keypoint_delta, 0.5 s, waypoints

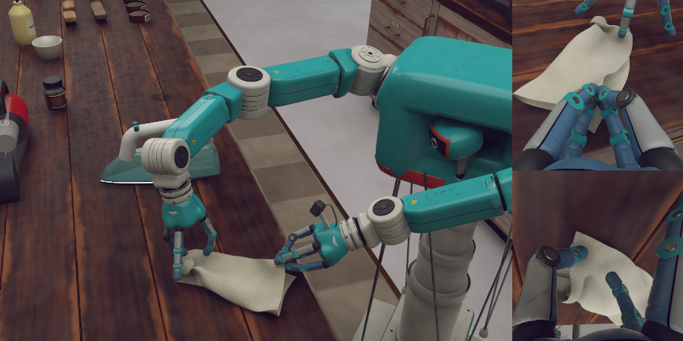R -119 796 878, 21 97 -12, 95 -23 -20, 33, tips 0 -23 123, 91 0 113, 0 23 123, -96 0 108. L 55 776 831, -90 43 -3, -33 -64 70, 0, tips 0 5 124, 7 0 127, 0 -6 126, -6 0 125. Camera 819, 0 57 82, 100 0 0

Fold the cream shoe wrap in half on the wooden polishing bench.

R500508500504499500496501502t500500500i502500498m500500500r500500501 L502499498501504500502504500t500487493i477500486m500522486r520500487
